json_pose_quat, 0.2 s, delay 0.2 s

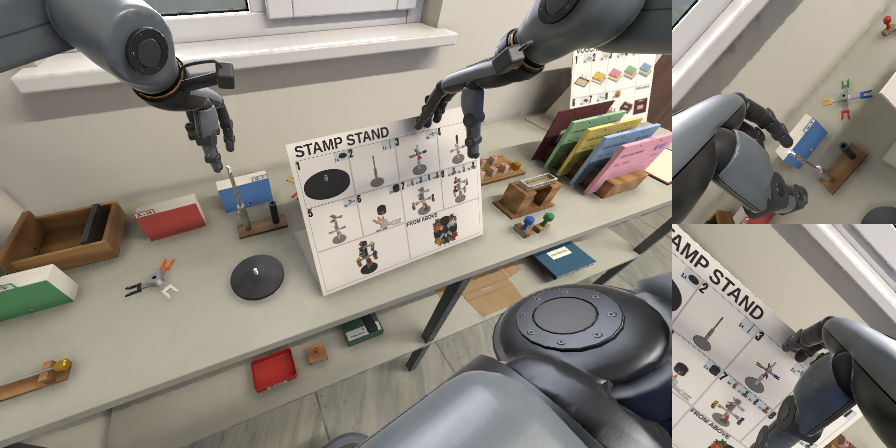R 421 -436 268, 0 0 -100, 100 0 0, 96, tips 17 -13 122, 29 106 124, 6 107 125, -18 107 121. L 585 -76 253, 0 0 -100, -91 42 1, 27, tips 17 -16 124, 26 -76 125, 6 -44 75, -13 -40 67. Base. Camera 120 -40 511, 61 -35 -72, -49 -87 0
{"right": {"position": [0.421, -0.436, 0.268], "rotation": [0.000, 0.707, 0.707, 0.000], "gripper": 0.096, "thumb": [0.017, -0.013, 0.122], "index": [0.029, 0.106, 0.124], "middle": [0.006, 0.107, 0.125], "ring": [-0.018, 0.107, 0.121]}, "left": {"position": [0.585, -0.076, 0.253], "rotation": [0.001, 0.537, -0.844, -0.002], "gripper": 0.027, "thumb": [0.017, -0.016, 0.124], "index": [0.026, -0.076, 0.125], "middle": [0.006, -0.044, 0.075], "ring": [-0.013, -0.040, 0.067]}, "base": [0.000, 0.000, 0.000]}

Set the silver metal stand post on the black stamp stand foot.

{"right": {"position": [0.420, -0.436, 0.268]}, "left": {"position": [0.621, -0.080, 0.235], "rotation": [0.001, 0.537, -0.844, -0.001], "gripper": 0.028}}
